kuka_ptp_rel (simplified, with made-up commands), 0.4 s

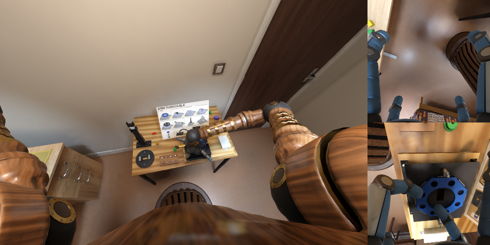R joints 43 67 -130 120 41 -77 137, 434 -126 96, 10 -9 -99, 73 -67 14, 38, tips 0 -29 163, 143 0 160, 0 29 163, -145 0 158. L joints 40 89 94 130 -87 -89 -9, 0 673 421, 0 -1 -100, 95 -32 1, 195, tips 0 110 179, 110 0 179, 0 -110 179, -110 0 179. Torso joints 516. Base. Camera 105 -7 988, 54 -7 -84, -13 -99 0

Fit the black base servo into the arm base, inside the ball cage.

R: PTP_REL {A1 0.06, A2 0.65, A3 0.59, A4 1.09, A5 0.67, A6 -0.66, A7 0.22}
R: GRIP(37.9)
